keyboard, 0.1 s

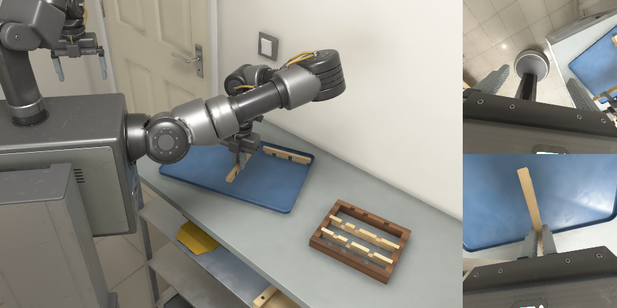R 31 845 1008, -1 100 1, 89 1 -45, 11. L -426 598 1110, 0 100 0, 99 0 13, 110. Base. Camera 938, 1 62 78, 100 -1 0

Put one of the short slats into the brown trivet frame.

R> d7 s5 x11
